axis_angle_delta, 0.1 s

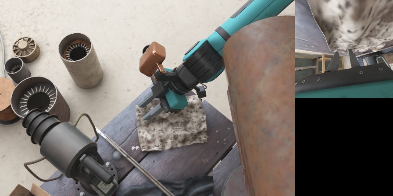R 699 -999 617, 25 -69 -68, 94 34 0, 30. Camera 1113 -912 1555, -43 -8 -90, 0 100 -9

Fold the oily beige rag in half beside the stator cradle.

position: 0.3 0.1 -0.2; rotation: 0.88 0.46 0.12 0.2; gripper: 2.2
